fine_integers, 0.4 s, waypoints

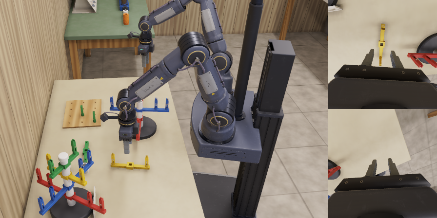R 455 -306 152, 0 0 -100, -16 -99 0, 33. L 415 324 116, 0 0 -100, 6 -100 0, 48. Base. Camera 164 1361 1071, 9 -81 -59, -99 -13 3
45453,-30574,15208,-31288,2471,-3,3266,41529,32426,11645,31369,931,28,4793,0,0,0

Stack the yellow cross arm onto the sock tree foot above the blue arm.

45459,-30573,15202,-31290,2472,-3,3266,40715,32669,2729,31397,1102,-48,4793,-1,0,-4
